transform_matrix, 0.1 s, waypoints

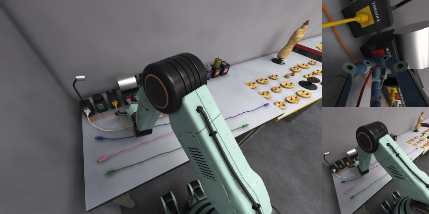R 602 161 46, 96 5 -28, 22 -75 62, 4, tips 0 -8 147, 12 0 148, -8 7 147. Base. Camera 51 181 593, 62 -24 -75, -37 -93 0
matrix: 0.183 0.224 0.957 0.602 0.654 -0.754 0.052 0.161 0.734 0.617 -0.284 0.046; gripper: 0.004; thumb: 0.000 -0.008 0.147; index: 0.012 0.000 0.148; middle: -0.008 0.007 0.147
base: 0.000 0.000 0.000

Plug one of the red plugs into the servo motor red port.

matrix: 0.186 0.214 0.959 0.609 0.653 -0.756 0.042 0.161 0.735 0.618 -0.280 0.046; gripper: 0.000; thumb: 0.000 -0.008 0.146; index: 0.007 0.004 0.147; middle: -0.006 0.002 0.147
